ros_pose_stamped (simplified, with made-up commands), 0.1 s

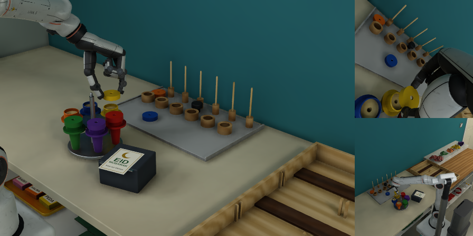R 561 117 167, -6 -25 -97, 97 -25 1, 28, tips 21 33 176, 22 101 178, 9 64 89, -14 61 79, -31 59 72. Base. Camera -351 -1011 779, 66 61 -44, 68 -73 0
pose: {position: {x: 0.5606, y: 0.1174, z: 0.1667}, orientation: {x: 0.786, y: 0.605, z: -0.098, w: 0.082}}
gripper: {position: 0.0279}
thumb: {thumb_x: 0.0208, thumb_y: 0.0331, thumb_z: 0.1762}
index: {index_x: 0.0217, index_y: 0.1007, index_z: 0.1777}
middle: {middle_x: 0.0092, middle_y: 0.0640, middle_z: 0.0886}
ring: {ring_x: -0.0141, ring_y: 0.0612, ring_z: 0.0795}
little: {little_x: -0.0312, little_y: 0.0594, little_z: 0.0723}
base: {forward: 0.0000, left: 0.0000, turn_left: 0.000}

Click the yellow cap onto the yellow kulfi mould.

pose: {position: {x: 0.5586, y: 0.1182, z: 0.1604}, orientation: {x: 0.787, y: 0.602, z: -0.103, w: 0.084}}
gripper: {position: 0.0130}
thumb: {thumb_x: 0.0226, thumb_y: 0.0561, thumb_z: 0.1710}
index: {index_x: 0.0241, index_y: 0.0778, index_z: 0.1724}
middle: {middle_x: 0.0092, middle_y: 0.0632, middle_z: 0.0891}
ring: {ring_x: -0.0142, ring_y: 0.0615, ring_z: 0.0792}
little: {little_x: -0.0306, little_y: 0.0593, little_z: 0.0723}
base: {forward: -0.0001, left: 0.0001, turn_left: 0.000}
